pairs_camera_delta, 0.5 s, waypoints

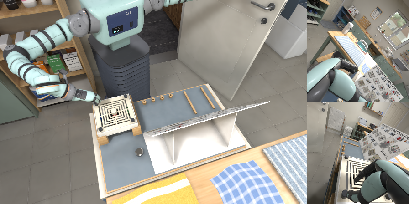R -252 -6 786, 8 30 95, 98 14 -13, 13, tips 13 21 105, 13 57 105, 5 36 59. L 378 -511 816, -59 70 -39, -76 -65 -1, 81, tips 13 10 103, 18 -89 104, 3 -89 105. Base. Camera 1630, -1 -60 -80

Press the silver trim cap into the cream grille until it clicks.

R: position x=+59 y=+53 z=-62 rotation rx=+1.5 ry=+10.2 rz=+12.4 grip=+18 thumb thumb_x=+0 thumb_y=-13 thumb_z=+0 index index_x=+0 index_y=+13 index_z=+0 middle middle_x=+0 middle_y=+1 middle_z=+3 | L: position x=+1 y=+1 z=+0 | base forward=+0 left=+0 turn_left=+0.0
